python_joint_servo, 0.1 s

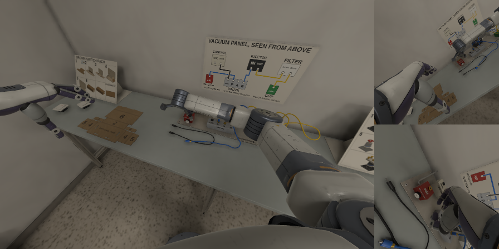R joints 69 23 -75 78 29 -94 61, 664 -180 108, -10 -33 -94, 96 -30 0, 12, tips 17 28 106, 17 66 107, 6 44 74, -10 40 66, -22 39 60. L joints 47 66 -13 129 87 -73 13, 459 220 377, 26 -22 -94, -72 60 -34, 96, tips 15 12 123, 21 -106 124, 4 -106 125, -13 -107 122, -28 -104 102. Torso joints 764. Base. Head -13 46. Camera 128 -19 617, 68 -16 -72, -23 -97 0
right.servo_j([1.203, 0.403, -1.316, 1.367, 0.498, -1.643, 1.059])
right.gripper.move(0.012)
right.move_thumb(0.017, 0.028, 0.106)
right.move_index(0.017, 0.066, 0.107)
right.move_middle(0.006, 0.044, 0.074)
right.move_ring(-0.010, 0.040, 0.066)
right.move_little(-0.022, 0.039, 0.060)
left.servo_j([0.825, 1.146, -0.222, 2.260, 1.520, -1.276, 0.233])
left.gripper.move(0.096)
left.move_thumb(0.015, 0.012, 0.123)
left.move_index(0.021, -0.106, 0.124)
left.move_middle(0.004, -0.106, 0.125)
left.move_ring(-0.013, -0.107, 0.122)
left.move_little(-0.028, -0.104, 0.102)
torso.move(0.764)
base.move(0.000, 0.000, 0.000)
head.move(-0.234, 0.801)

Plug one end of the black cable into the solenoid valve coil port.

right.servo_j([1.156, 0.390, -1.239, 1.357, 0.508, -1.565, 1.209])
right.gripper.move(0.013)
right.move_index(0.017, 0.067, 0.107)
right.move_ring(-0.010, 0.040, 0.065)
right.move_little(-0.021, 0.040, 0.059)
left.servo_j([0.826, 1.146, -0.223, 2.260, 1.519, -1.277, 0.233])
head.move(-0.232, 0.801)
